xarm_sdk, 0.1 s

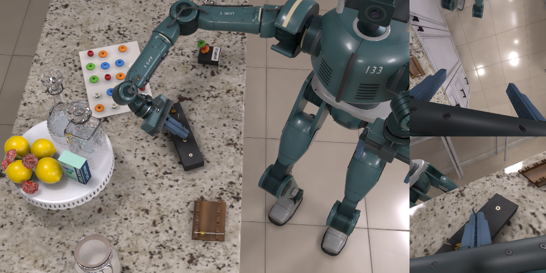R 449 -341 67, -22 79 -58, 96 27 0, 2. L 434 207 353, 0 0 -100, 0 100 0, 110. Base. Camera 1266 259 1526, -48 -31 -83, -55 84 0
right.set_servo_cartesian([449.5, -341.0, 66.5, 179.7, -54.9, 105.6])
right.set_gripper_position(12)
left.set_servo_cartesian([433.9, 206.8, 353.3, -180.0, 0.0, -180.0])
left.set_gripper_position(850)
base.move(0.0, 0.0, 0.0)

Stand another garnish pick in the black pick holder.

right.set_servo_cartesian([450.5, -341.3, 58.5, 179.8, -54.9, 105.6])
right.set_gripper_position(0)
left.set_servo_cartesian([434.0, 206.7, 353.3, -180.0, 0.0, -180.0])
base.move(-0.2, 0.2, 0.0)
